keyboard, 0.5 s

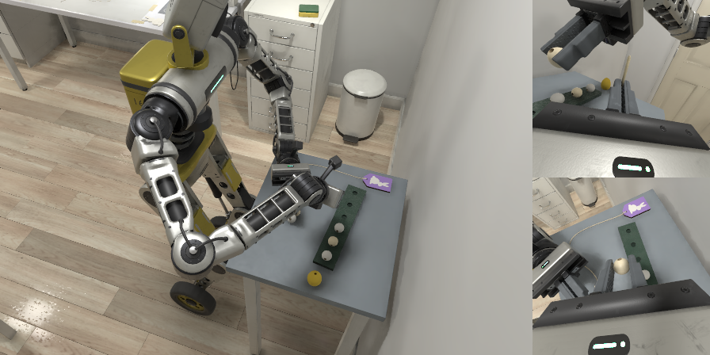R 175 884 678, 41 74 53, 84 -7 -55, 26. L 81 911 675, 8 -10 -99, -100 -4 -8, 3. Base. Camera 1021, 0 77 64, 100 0 0

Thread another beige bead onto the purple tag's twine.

R> a71 r48 s9 i24 e3 l16 x25 L> x3
